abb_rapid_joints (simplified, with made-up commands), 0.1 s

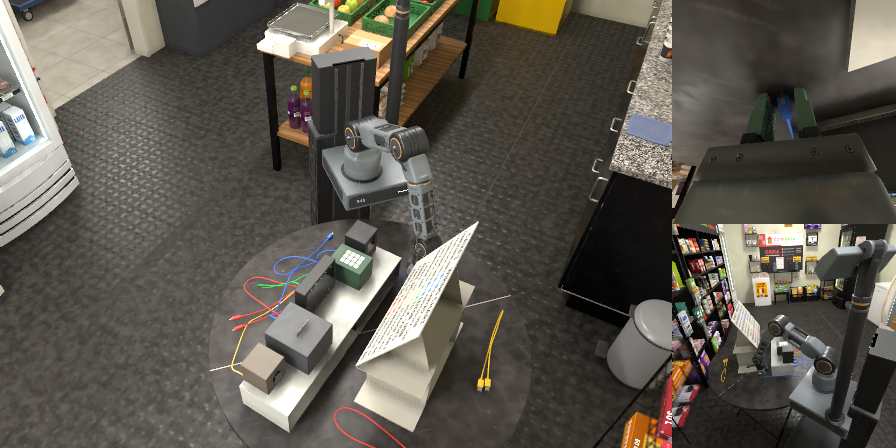R joints -7 56 99 -13 28 166, 512 33 17, -1 -11 -99, 55 -83 9, 27. Torso joints 520. Base. Camera 1545 -642 1535, -66 24 -72, 33 94 1
MoveAbsJ [-6.8,55.5,98.6,-13.5,27.9,165.7], v10, fine, tool0;
g_MoveTo 27.0;
Set_torso [519.6];
Set_base [0.0,0.0,0.0];

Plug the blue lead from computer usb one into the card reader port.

g_MoveTo 23.1;
Set_base [-0.1,0.0,0.0];
